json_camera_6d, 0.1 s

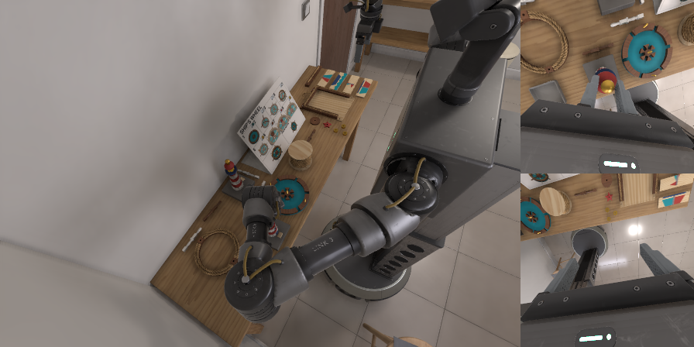R 389 -470 963, 14 53 84, 48 -78 41, 110. L 21 143 950, -2 26 97, 86 -48 15, 30. Base. Camera 1118, -14 -53 -84
{"right": {"position": [0.389, -0.470, 0.963], "rotation": [-0.866, -0.347, 0.360, 0.481, -0.776, 0.408], "gripper": 0.110}, "left": {"position": [0.021, 0.143, 0.950], "rotation": [-0.505, -0.837, 0.210, 0.863, -0.483, 0.150], "gripper": 0.030}, "base": [0.000, 0.000, 0.000]}

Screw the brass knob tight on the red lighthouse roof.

{"right": {"position": [0.389, -0.470, 0.963], "rotation": [-0.866, -0.347, 0.360, 0.481, -0.776, 0.409], "gripper": 0.110}, "left": {"position": [0.020, 0.144, 0.950], "rotation": [-0.604, -0.735, 0.308, 0.797, -0.566, 0.212], "gripper": 0.030}, "base": [0.000, 0.000, 0.000]}
